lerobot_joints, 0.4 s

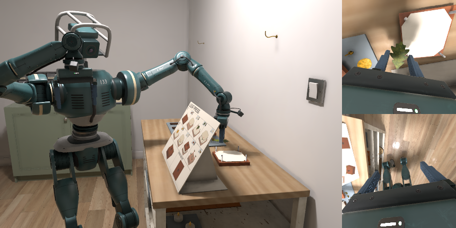R joints 107 32 -70 100 -69 115 -105, 397 -125 334, 0 0 -100, 0 -100 0, 110. L joints -34 126 -12 82 -44 53 25, 394 569 82, -1 0 -100, 67 -74 -1, 49. Torso joints 368. Base. Camera 1360 -336 516, -83 51 -23, 53 85 0
{"right_j1.pos": 106.6, "right_j2.pos": 32.3, "right_j3.pos": -69.6, "right_j4.pos": 99.8, "right_j5.pos": -69.4, "right_j6.pos": 115.4, "right_j7.pos": -105.2, "right_grip.pos": 100, "left_j1.pos": -33.5, "left_j2.pos": 125.7, "left_j3.pos": -11.9, "left_j4.pos": 82.0, "left_j5.pos": -43.7, "left_j6.pos": 53.4, "left_j7.pos": 25.3, "left_grip.pos": 44, "t1.pos": 367.9, "forward.pos": 0.0, "left.pos": 0.0, "turn_left.pos": 0.0}

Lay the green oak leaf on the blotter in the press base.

{"right_j1.pos": 106.6, "right_j2.pos": 32.3, "right_j3.pos": -69.6, "right_j4.pos": 99.8, "right_j5.pos": -69.3, "right_j6.pos": 115.4, "right_j7.pos": -105.2, "right_grip.pos": 100, "left_j1.pos": -53.8, "left_j2.pos": 133.0, "left_j3.pos": 2.1, "left_j4.pos": 64.1, "left_j5.pos": -32.9, "left_j6.pos": 57.8, "left_j7.pos": 36.1, "left_grip.pos": 42, "t1.pos": 367.7, "forward.pos": 0.0, "left.pos": 0.0, "turn_left.pos": 0.0}
